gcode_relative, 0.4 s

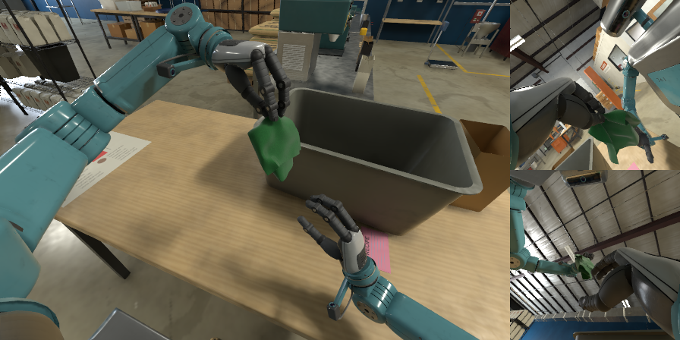R 389 27 237, 36 92 17, -6 -15 99, 50, tips 15 14 124, 21 79 125, 4 79 125. L 412 121 426, -20 -60 -77, 24 73 -64, 0, tips 15 -40 125, 24 -52 126, 4 -51 125. Head 22 42. Camera 113 31 581, 69 28 -67, 37 -93 0

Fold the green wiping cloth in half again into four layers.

T1 G91 G1 X-8.6 Y0.5 Z15.2 A10.3 B-4.4 C-0.2 S50.5
